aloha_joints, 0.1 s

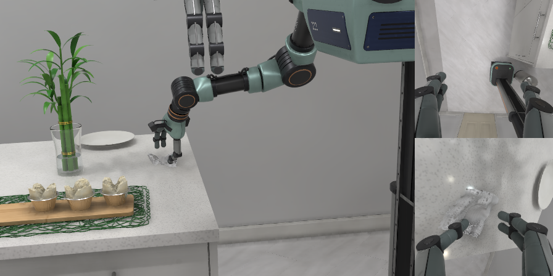R joints -8 41 92 10 -70 72, 435 -577 945, 25 -49 -84, 38 -75 55, 51, tips 0 -35 145, 12 32 147, -12 33 147. L joints -6 142 117 -43 63 -72, 411 362 1334, 0 0 -100, 0 -100 0, 126, tips 0 75 145, 12 -74 147, -12 -74 147. Torso joints 896. Camera 485 1097 1415, -10 -96 -25, -99 12 -4
[-0.110, 2.484, 2.048, -0.753, 1.096, -1.250, 1.00, 0.000, 0.075, 0.145, 0.012, -0.074, 0.147, -0.012, -0.074, 0.147, -0.146, 0.723, 1.598, 0.172, -1.218, 1.255, 0.40, 0.000, -0.035, 0.145, 0.012, 0.032, 0.147, -0.012, 0.033, 0.147, 0.896]

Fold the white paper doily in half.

[-0.112, 2.488, 2.046, -0.749, 1.093, -1.252, 1.00, 0.000, 0.075, 0.145, 0.012, -0.074, 0.147, -0.012, -0.074, 0.147, -0.154, 0.708, 1.601, 0.124, -1.204, 1.273, 0.45, 0.000, -0.039, 0.146, 0.012, 0.033, 0.147, -0.012, 0.034, 0.147, 0.896]
